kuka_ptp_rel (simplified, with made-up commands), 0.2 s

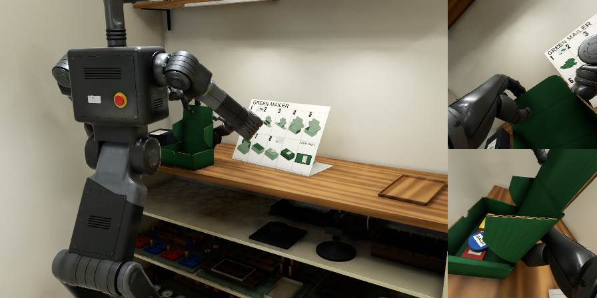R joints 43 29 -50 71 89 -58 -36, 503 -90 873, -19 28 -94, 55 83 14, 0, tips 15 42 124, 23 48 125, 6 47 124, -10 43 56, -22 42 51. L joints 34 13 -45 114 -4 -67 37, 518 -17 1062, 52 -18 -84, -79 28 -55, 23, tips 15 -27 125, 24 -65 126, 6 -66 125, -10 -40 66, -22 -40 59. Torso joints 390. Base. Camera -1230 -869 1367, 90 37 -25, 37 -93 -3

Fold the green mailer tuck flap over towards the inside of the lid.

L: PTP_REL {A1 0.03, A2 0.06, A3 -0.03, A4 0.60, A5 0.21, A6 -0.99, A7 -0.22}
L: GRIP(14.1)
L: SET_thumb({thumb_x 0.1, thumb_y -4.0, thumb_z 0.0})
L: SET_index({index_x 0.1, index_y 4.6, index_z 0.1})
L: SET_middle({middle_x 0.0, middle_y 3.2, middle_z 0.1})
